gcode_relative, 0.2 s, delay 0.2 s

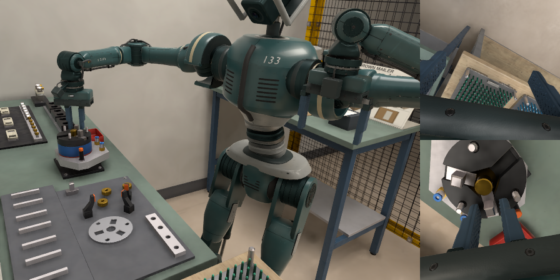R 394 -483 129, 0 0 -100, 69 -72 0, 26. L 253 291 302, 0 0 -100, 0 100 0, 110. Base. Camera 934 519 536, -72 -58 -38, -64 76 6

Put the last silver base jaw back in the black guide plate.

T1 G91 G1 X4.5 Y6.9 Z23.1 A0.0 B-0.1 C-3.0 S26.0
